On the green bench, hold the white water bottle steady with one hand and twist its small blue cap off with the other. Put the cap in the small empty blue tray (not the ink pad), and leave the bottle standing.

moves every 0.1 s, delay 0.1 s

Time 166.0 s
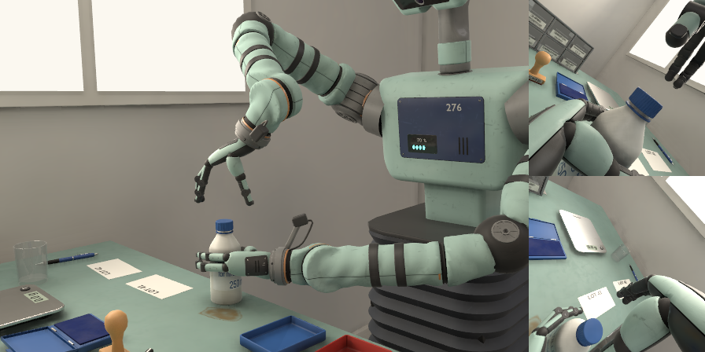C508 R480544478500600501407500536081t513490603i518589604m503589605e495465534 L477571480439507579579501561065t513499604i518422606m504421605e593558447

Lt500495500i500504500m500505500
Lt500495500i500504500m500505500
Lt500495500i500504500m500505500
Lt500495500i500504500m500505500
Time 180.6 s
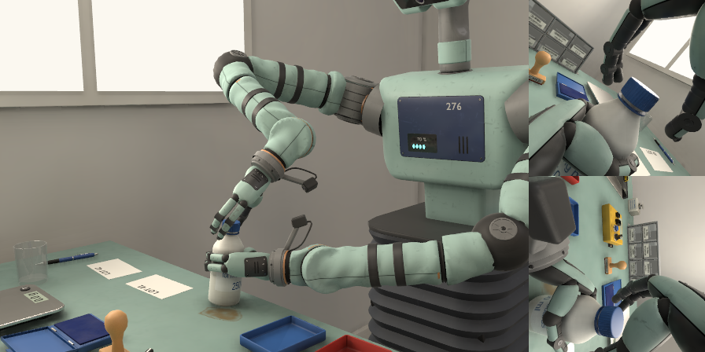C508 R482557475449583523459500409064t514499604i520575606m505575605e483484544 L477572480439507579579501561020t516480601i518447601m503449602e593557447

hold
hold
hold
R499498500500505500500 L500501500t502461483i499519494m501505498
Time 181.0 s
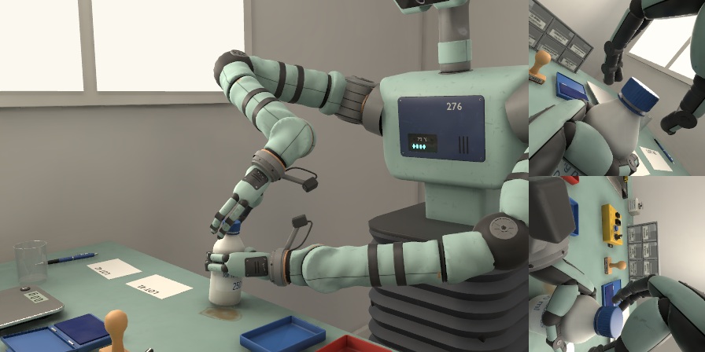C508 R482556475449583523459500409059t513504604i520575606m505575605e483484544 L477572480439507579580501561020t516480601i518447601m503449602e593557447

R497498500500512500500 L499502500t501467488i499515496m501502499
R497499499500516500500 L499503501t500473492i500511498m500499500
R496499499500518500500 L499504501t498480496i500507500m500496501
R495499499500518500500 L498504501t498484498i500505501m500496502
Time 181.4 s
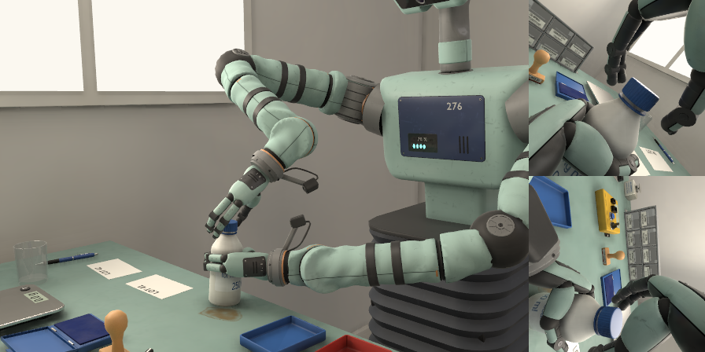C508 R481556475453583530445500416059t513504604i520574606m505575605e484483540 L476572480440507579580501561022t516481602i517445602m504448602e592556447

R495499498500518500500 L498505501t497486498i500505500m500497501
R496499498500519500500 L499505501t496487499m500498501
R497498499501519501500 L500505500t496488499i500506499
R498498500501518501500 L500506500t495489499m500499500
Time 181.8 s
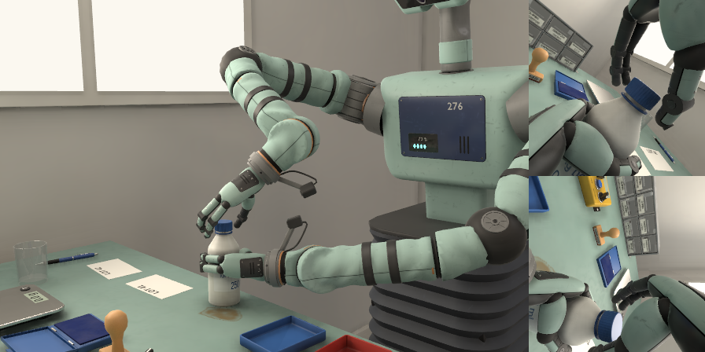C508 R479557475464583542424500436059t513504604i520575606m505575605e488483532 L475572481440508579580501560028t516483603i518441604m504444603e590555448

R499499500500518500500 L501506501m500499500
R499499500500515500500 L501505502t498488498i499505500
R499499500500510500500 Lt498488499
R500499501500505500500 Lt498489499m500499500
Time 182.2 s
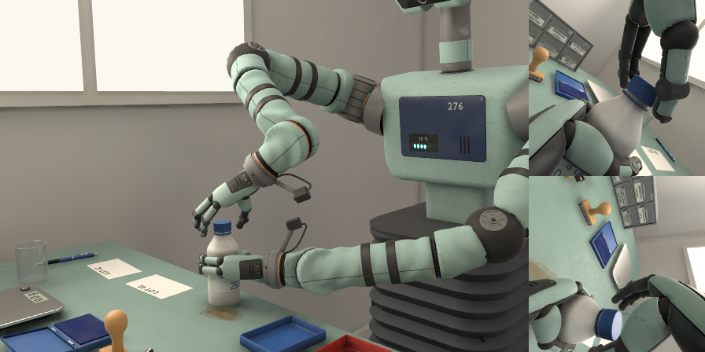C508 R479556475476583551409500458059t513504604i520574606m505575605e492482525 L475573480440508579580501560029t516484603i518440604m504443604e589554448

hold
hold
hold
hold
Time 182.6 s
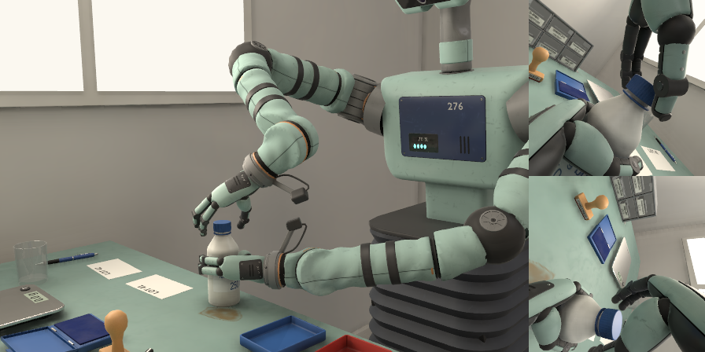C508 R479556475478583552407500462059t513504604i520575606m505575605e492481524 L475573480440508579580501561031t517484603i518439604m504443604e589554448

hold
R498500501
hold
hold
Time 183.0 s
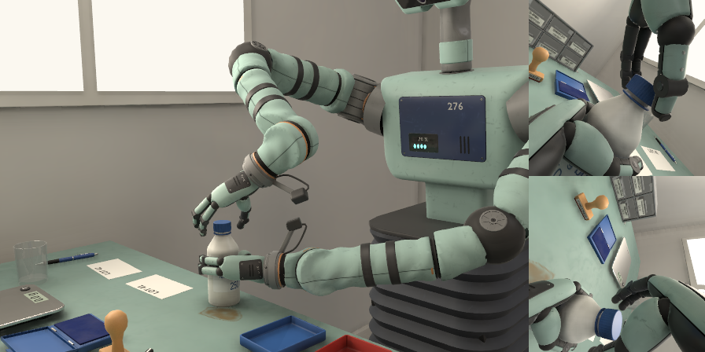C508 R479556475478582552407500462059t513504604i520574606m505575605e492482524 L475573480440508579580501560031t517484604i518439604m504442604e589554448

hold
R502499499t500506500i500496499m500495500 Lt498475494i499515497m500505499
R504499499i500496499 Lt501459482i499526491m500511496
R503498499i500496500m500495500 Lt502453475i499531487m500513495
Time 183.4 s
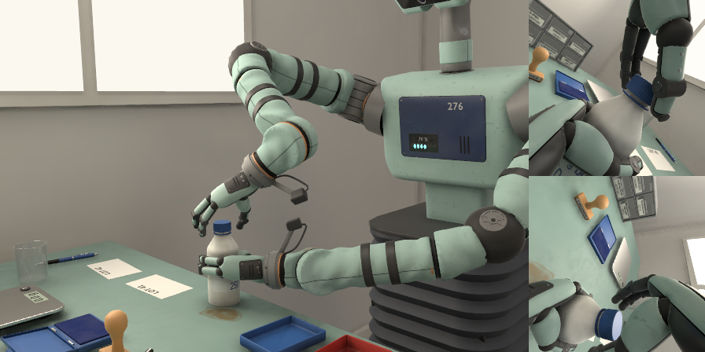C508 R479557475478583552407500462056t513505604i520573605m505574605e493482524 L475573480440508579580501560029t517483603i518440604m504443603e589554448

Rt500514499i500494500m500494499 Lt502456476
Rt499501500i500498500m500499500 Lt502459478i498525490m500506497
L501504501i499524492
hold
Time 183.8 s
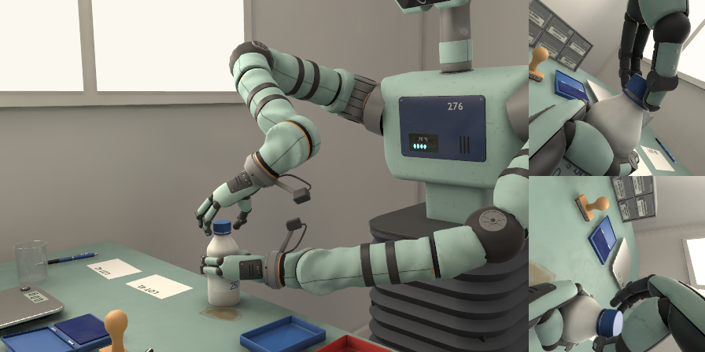C508 R480556475478583552407500462041t513514604i520568605m505568605e493481523 L475573481440508579580501561018t517478601i517445601m504450601e589554449

hold
R500499501
hold
hold
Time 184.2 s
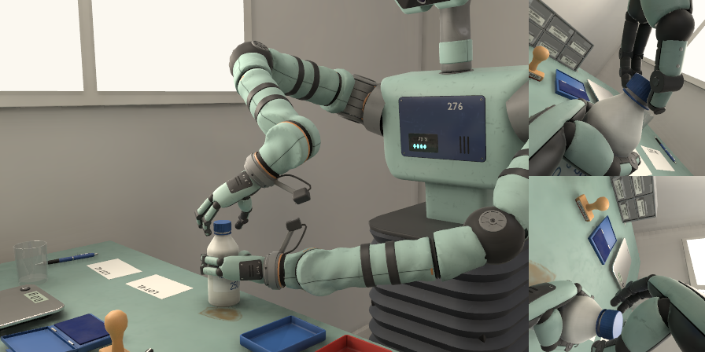C508 R480556475478583552407500462046t512510604i520568605m505569605e493481523 L475573481440508579580501561020t518480602i520445601m504451601e589555449

Rt500503500i500497500m500497500
Rt500505500i500495500m500495500
hold
Rt500504500i500496500m500495500
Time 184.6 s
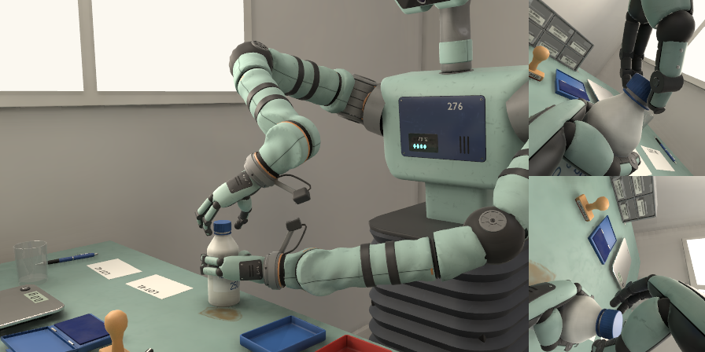C508 R480556475478583552407500462042t512512604i520566605m505567605e493481523 L475573481440508579580501561020t518480602i520445601m504451601e589555449

Rt500504500i500496500m500495500
Ri500496500m500495500
Rt500503500i500496500m500495500
Rt500503500i500496500m500495500 Lt502457476i497523492
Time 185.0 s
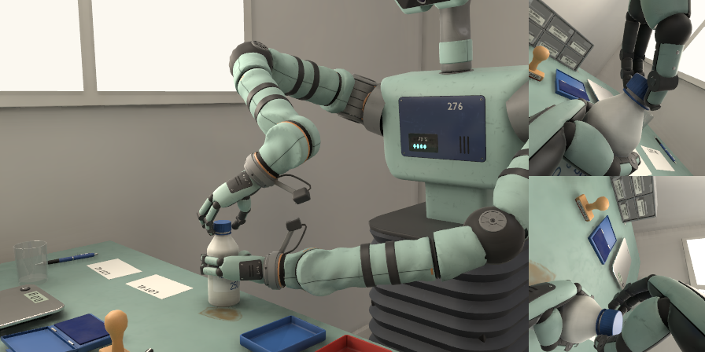C508 R480556475478583552407500462033t512516604i520561605m505561605e493481523 L475573481440508579580501561020t518480602i520445601m504451601e589555449

Rt500503500m500501500
Rt500501501i500501501m500501500
Rt502520495i499491498m500489496
Rt505538482i498480493m499478490
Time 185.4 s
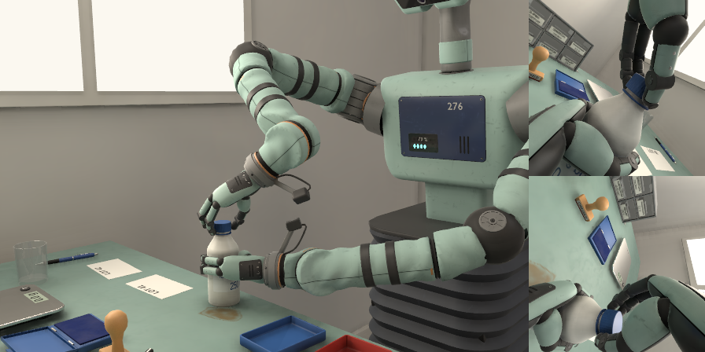C508 R480556475478583552407500462028t513519604i520559605m505560606e493481523 L475573481439508579580501561019t518480601i519445601m504451601e589555449

Rt508548467i497472487m499472484
Rt507547469i496473488m499473485
R500499500t508547467i496472487m500471484
hold
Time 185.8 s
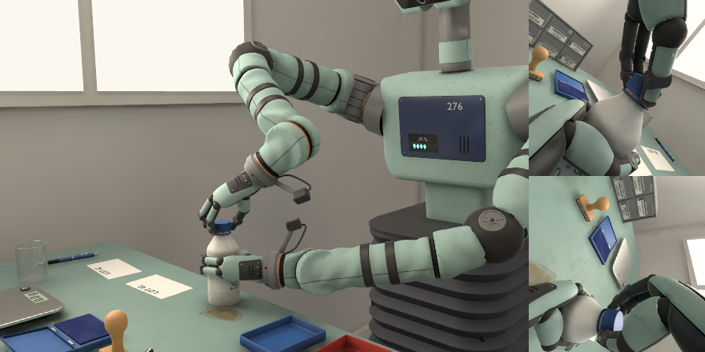C508 R480556475478583552408500462023t512522604i519557605m504558605e493481523 L475573481440508579580501560019t518480601i518445601m504451601e589554449

hold
R502499499500483500500
R504498499500465500500
R505499501499460500500
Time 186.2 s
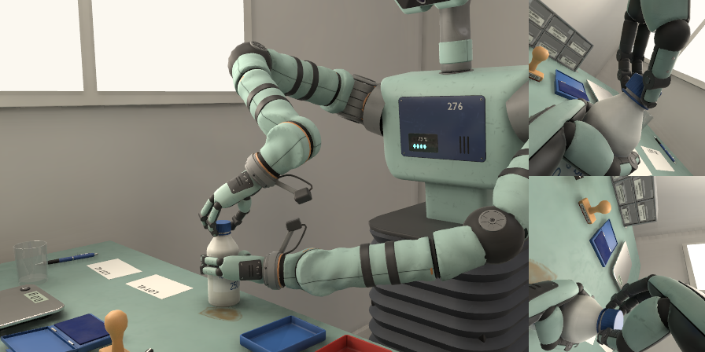C508 R480556475473582550412500453022t513523604i522557605m505558605e491482526 L475573480440508579580501561019t518480601i518445601m504451601e589554449

R506500501499459500500 Lt502457477i498524491
R505501502500458500500
R504501503500460500500t500544470i495473487m500470481
R501500502500475500500t498541472i496476489
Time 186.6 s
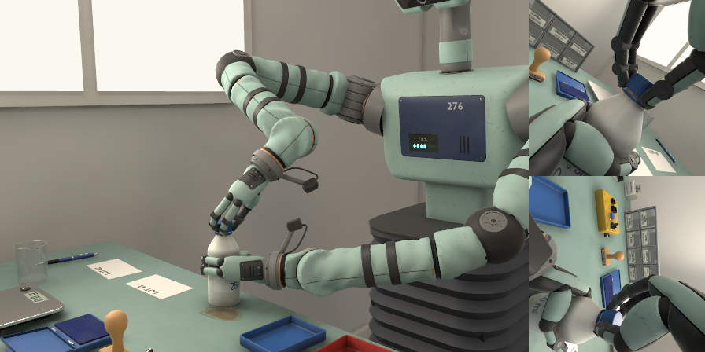C508 R481556474452583529448500414019t521526603i521556605m503558606e483485544 L475573480439507579579501561019t518480601i520446601m504451601e590555449

R499499501t500540470i496480490m500470482
R502499501500498500500t501526480i497479490m499480489
Ri497477489m499483490 L502504495502500500500
R501499502t502520484i496474487
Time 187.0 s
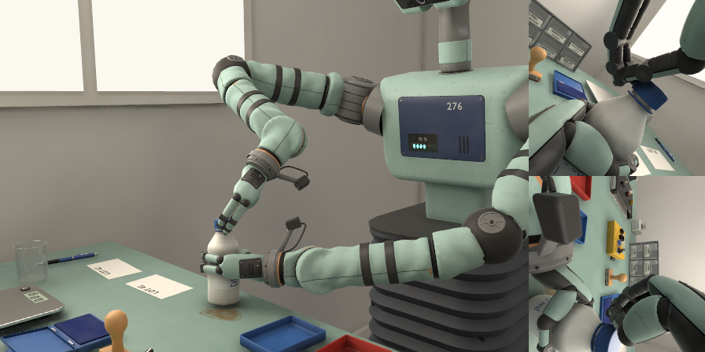C508 R481556474445582513476500403000t518549594i519551604m504542601e481486551 L474573482439508579579502561018t515480601i521447601m504452600e590555450

Rt502522482i495471485m499481487
Ri494470485
Rt502522481
R503498502t502521482i495471485
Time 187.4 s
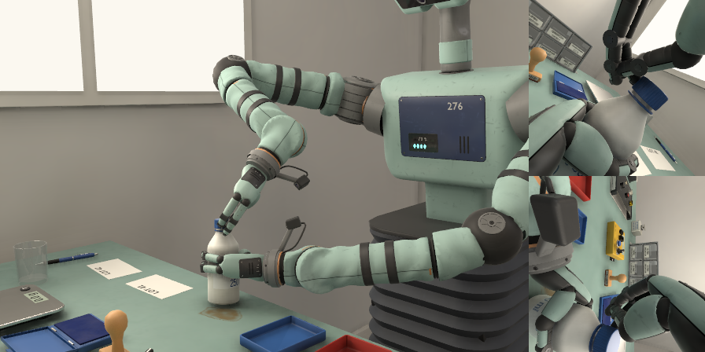C508 R481556474445582513477500403000t518551594i520552605m505541602e481486551 L474573482439509579579502561018t515480601i521447601m504452600e590556450

R509489501t500510492i496481491m500493494e502490498
R514480500500500500500t496480508i499503499m501515502e504485496 Le498497493
R511485501500496505500t496457510i502519500m501526503e503491498
R506493502501491511500t498457508i504521500m502529502
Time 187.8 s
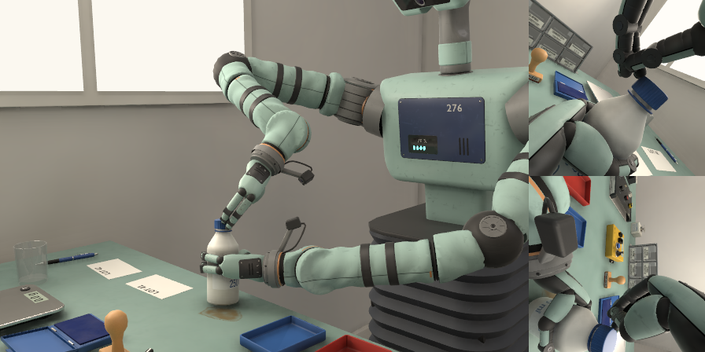C508 R484554474445583513477500403000t516550596i516552605m503544604e482483551 L474573482439509578579502562018t515480601i521447601m504452600e590556449

R502501504501489513500i502516500m501520501
R501502505501489513500
R501503505501489513500
R501503504501489513500
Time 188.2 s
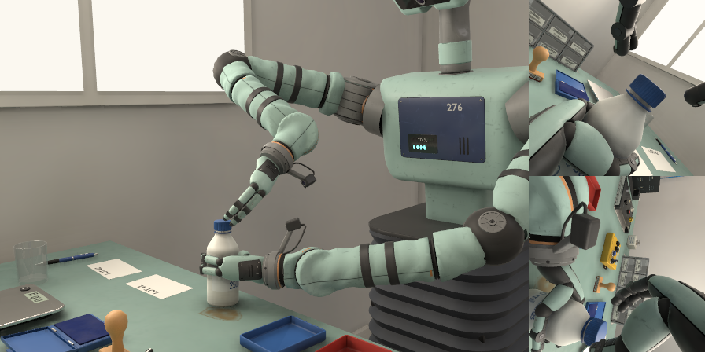C508 R485551475429571504493498400053t513507604i520572605m505572605e482484551 L474573481439508579579501561018t517480601i521447601m504452600e589555448

R500502503501491511500
R500501502500494508500
R500500501500496505500
hold
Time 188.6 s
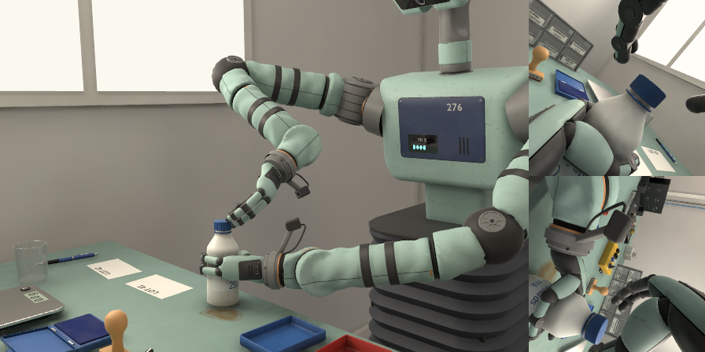C508 R485552476419558494507499400055t513505604i520572605m505573605e481487553 L474573481439508579579501561018t517480601i521447601m504452600e589555448

R501499500
hold
hold
hold
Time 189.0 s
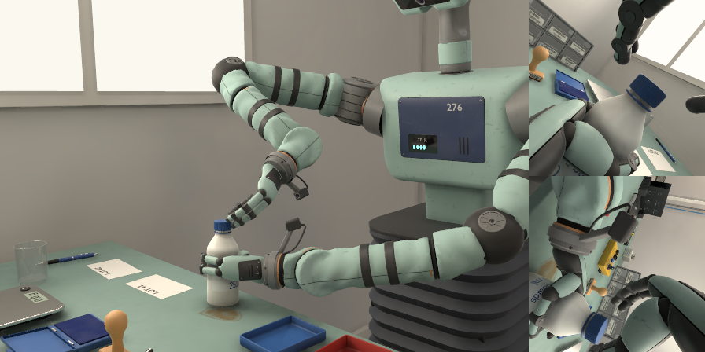C508 R485552476418557493508499400055t513505604i520572605m505573605e481487553 L474573481439508579579501561018t517480601i521447601m504452600e589555448

hold
R501499499
hold
Li496521492
hold
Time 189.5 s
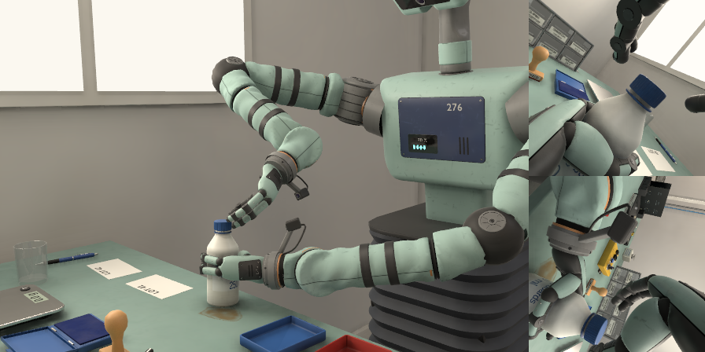C508 R485552476418557493508499400055t513505604i520572605m505573605e481487553 L474573481439508579579501561018t517480601i521447601m504452600e589555448

hold
R496502500t500503500m500499500 L502504500502500500500
R492505499t500515499i500494500m500494499 L502504499503500499500
R490506498t500503500i500498500m500498500 L502505499503499499500
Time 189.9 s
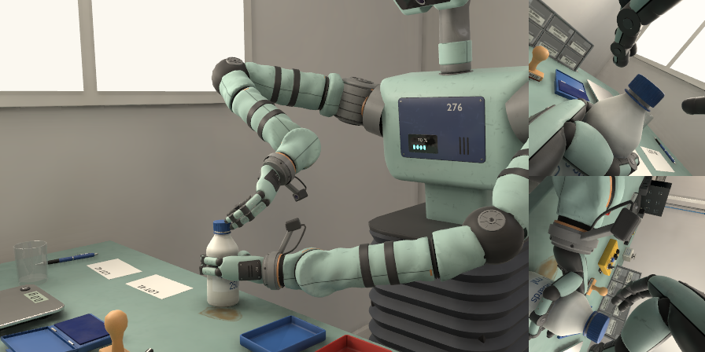C508 R484553475418557493508499400053t513507604i520572605m505573605e481487553 L474573480440507579580500560018t517480601i518447601m504452600e589554448

R490505498t500512499i500494499m500494499 L502505500503499499500
R493504498t500495501i500501500m500500501 L502505500503500499500
R495502499 L502505500502500499500
R498501500t500493500
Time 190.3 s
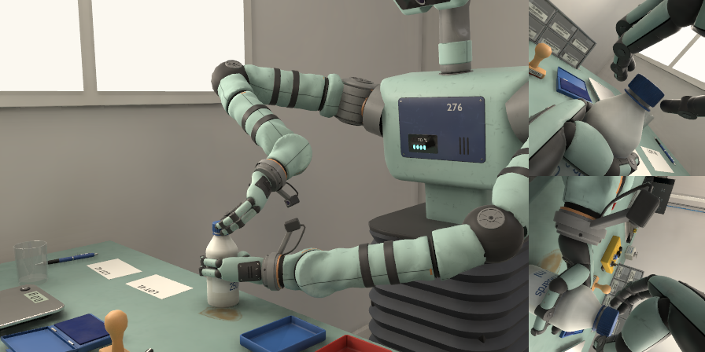C508 R480555475418557493508499400042t513514605i520568605m505568605e480489554 L474573480440506580580498560018t517480601i518447601m504452600e589554447

hold
hold
hold
R501499499t500506500i500495500m500494499
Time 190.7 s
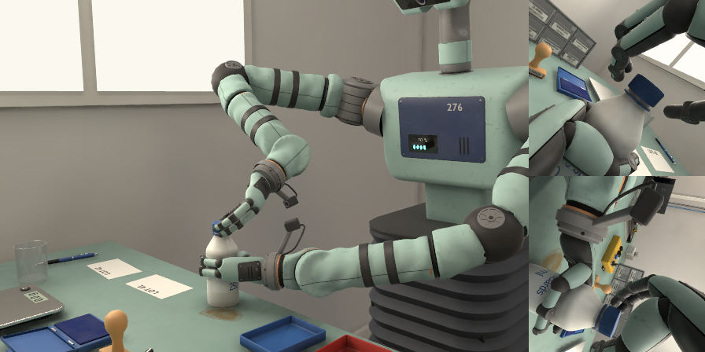C508 R480556475418557493508499400048t513509604i520570605m505569606e480489554 L474573480440506580580497561018t517480601i518447601m504452600e589554447

R502499498
R502499499t500506500i500495500
Rt500504500i500495500m500495500
Rt500504500i500495500
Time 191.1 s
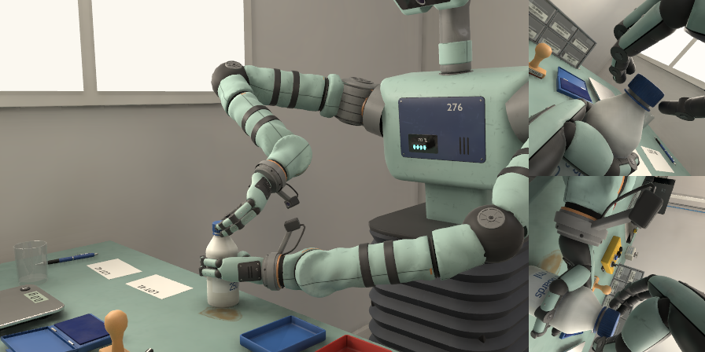C508 R480556474418557493508499400037t513515604i520565605m505564605e480489553 L474573480440506580580498561018t517480601i518447601m504452600e589554447

Ri500495500m500496500
Rt500504500i500495500m500496500
Rt500504500i500495500m500496500
Rt500499500i500499500m501500500
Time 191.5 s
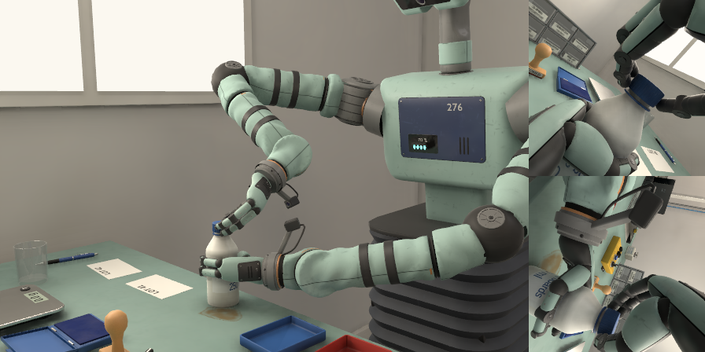C508 R480556474418557493508499400030t513518604i520560606m505560605e480489553 L474573480440506580580498561018t517480601i518447601m504452600e589554447

Rt501520494i499490497m500491496
Rt504540481i498479492m499481491
Rt507550467i497472487m499474486
R501499500t508548469
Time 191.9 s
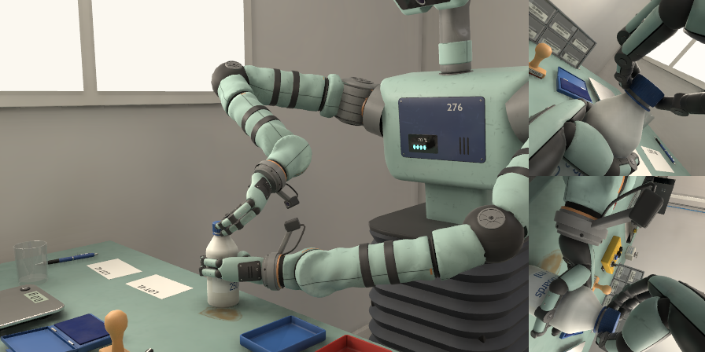C508 R480556474418557493508499400025t513520604i520558605m505558604e480489553 L474573480440506579580498561018t517480601i518447601m504452600e589554447

Rt508549468i496471487m500474487
hold
Rt509549467
R501499500500499500500
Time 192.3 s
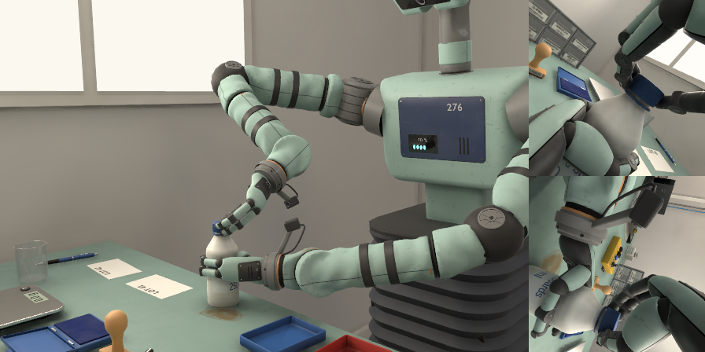C508 R480556474418557493508499400024t512521604i520557605m505557605e480489553 L474573480440506580580498561018t517480601i518447601m504452600e589554447

R501499501500492500500e500495508
R501500502500485500500e500493517
R501500503500482500500
R501500503500480500500
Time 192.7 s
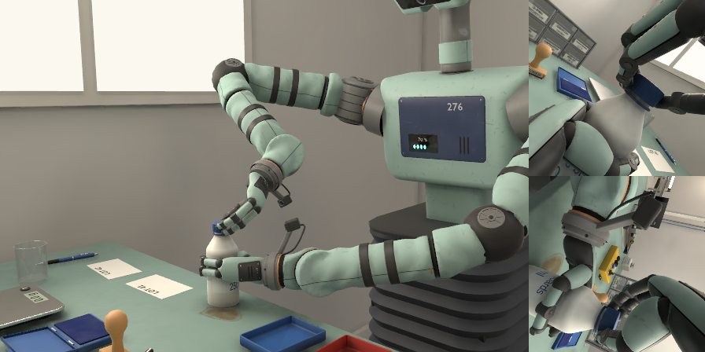C508 R480556474419557483520499402023t513521604i520557605m505557605e480487558 L474573480439506579579498561018t517480601i518447600m504452600e589554448

R502501502501480499500t506547468i496470486m499473484
R501501502501481499500
R500501502500483500500
R501501501500486500500
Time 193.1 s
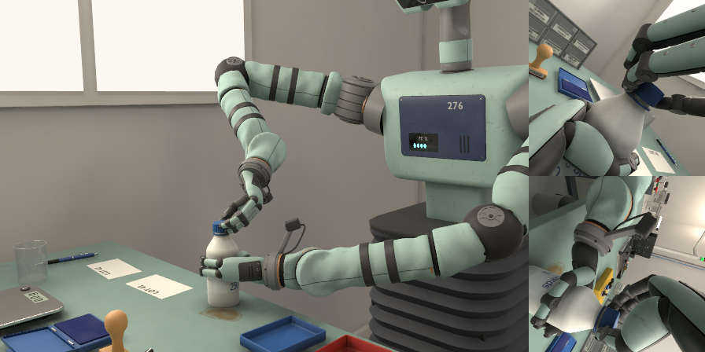C508 R481556475427557462546500411023t516523603i520558606m504558606e480486568 L474573480439506579579498561018t517480601i518447600m504452600e589553448

R501501500500491499500t503545470i497469485m499471482
hold
R501501499
hold
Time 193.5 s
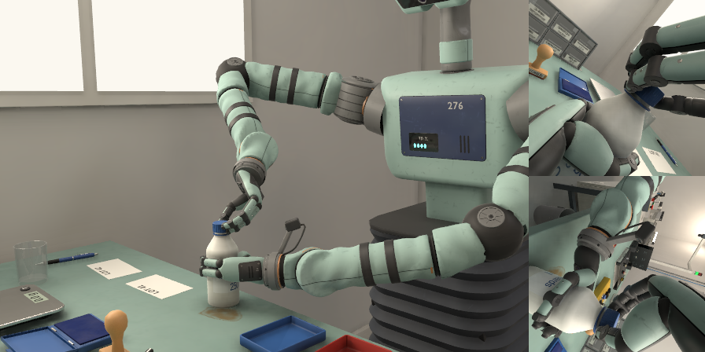C508 R481556475432557454556500417022t517523603i518558606m505558607e481486571 L474573480439506579579498562018t517480601i518447600m504452600e589553448

R500501499499498499500
R500501499499492499500
R499500499499486500500
R498501499499483500500t502545470m499471481
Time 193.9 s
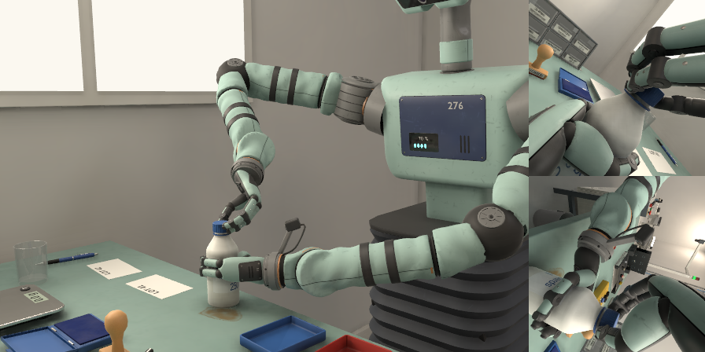C508 R481556475435557449562499421022t517523603i518558606m505558607e481486573 L474573480438506579579498562018t517480601i518447600m504452600e589554448

R497501499500484500500
R496501498500490500500i498474488
hold
hold
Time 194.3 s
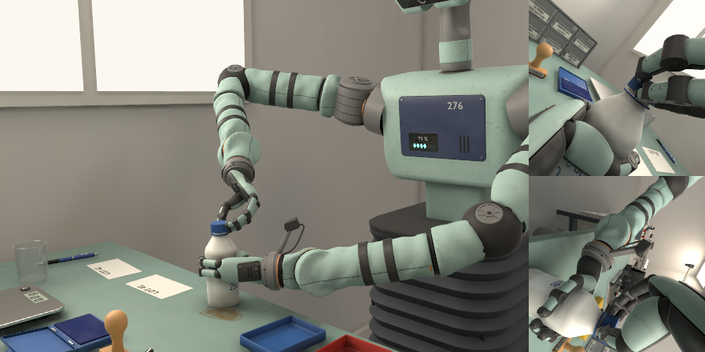C508 R481556476446557439575500434018t515524603i519553604m504556605e481490578 L474573479439506579579497561018t518479601i518446601m504452600e588552448

Rt502544471i498477489
R498501496500498500500
R497500496499493500500
R496499497499487500500
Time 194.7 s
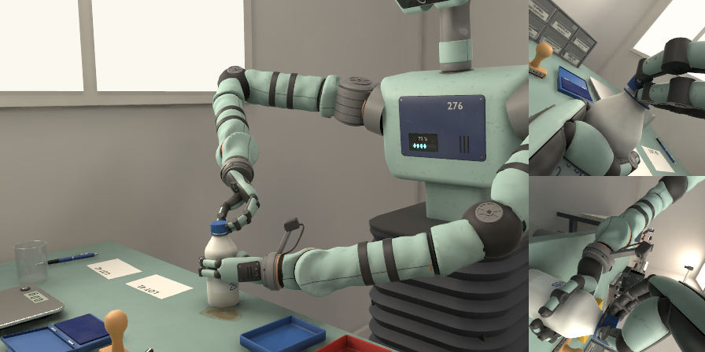C508 R482556476448557437577500436017t514525603i517552604m504556605e481490579 L474573479440506580580496560018t518479601i518446601m504452600e588552447

R495499498500485500500
R495500497500486500500 L502505504501499501500
R496500496499491500500t507542471m500476487
Rt507543470 L503505504
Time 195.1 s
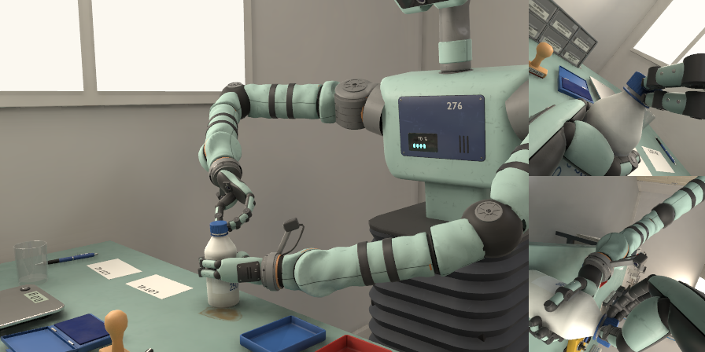C508 R481556476461558428588500452015t513526603i517551604m504556604e481500584 L474573479440506580580496560018t519479601i518446600m504452600e588551447

hold
hold
Rt507542471m500476486
Rt504533482i500485493m500483491
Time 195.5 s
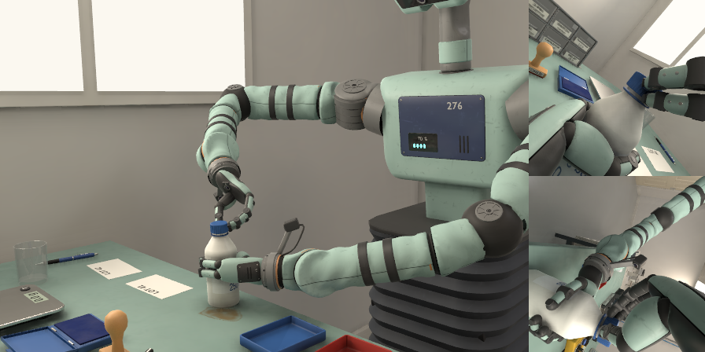C508 R481556476463557427589500454014t514527603i517552604m504556605e481502585 L474573479440505580580496560018t519479601i518446601m504452600e588551446

Rt500506498i501504500m501500498
Rt499484502i502517501m501512500
R498500495t499480502i503519501m501514500
Rt498477502i503518501m500513501
